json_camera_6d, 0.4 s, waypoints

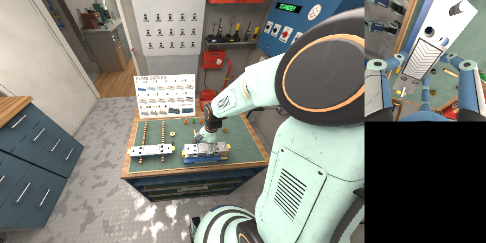R 129 128 657, 0 66 75, -8 -75 66, 69, tips 0 -47 147, 34 21 147, -34 22 147. Base. Head -5 49. Camera 680, 0 -66 -75
{"arm": {"position": [0.129, 0.128, 0.657], "rotation": [-0.997, 0.060, -0.052, -0.079, -0.749, 0.658], "gripper": 0.069, "thumb": [0.000, -0.047, 0.147], "index": [0.034, 0.021, 0.147], "middle": [-0.034, 0.022, 0.147]}, "base": [0.000, 0.000, 0.000], "head": [-0.080, 0.849]}

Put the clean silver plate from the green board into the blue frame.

{"arm": {"position": [0.129, 0.136, 0.667], "rotation": [-0.996, 0.065, -0.056, -0.085, -0.748, 0.658], "gripper": 0.055, "thumb": [0.000, -0.030, 0.144], "index": [0.030, 0.012, 0.145], "middle": [-0.030, 0.012, 0.145]}, "base": [0.000, 0.000, -0.001], "head": [-0.080, 0.849]}
